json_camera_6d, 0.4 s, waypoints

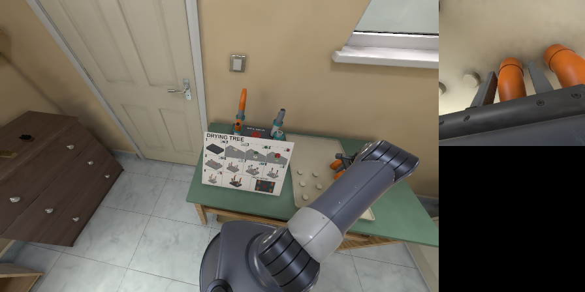R 674 167 816, 0 64 77, 17 -76 63, 52. Base. Head 10 51. Camera 769, 0 -63 -77
{"arm": {"position": [0.674, 0.167, 0.816], "rotation": [-0.985, -0.137, 0.108, 0.174, -0.758, 0.628], "gripper": 0.052}, "base": [0.000, 0.000, 0.000], "head": [0.169, 0.882]}

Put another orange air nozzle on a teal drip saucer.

{"arm": {"position": [0.675, 0.167, 0.816], "rotation": [-0.985, -0.137, 0.109, 0.174, -0.759, 0.628], "gripper": 0.012}, "base": [0.000, 0.000, 0.000], "head": [0.168, 0.882]}
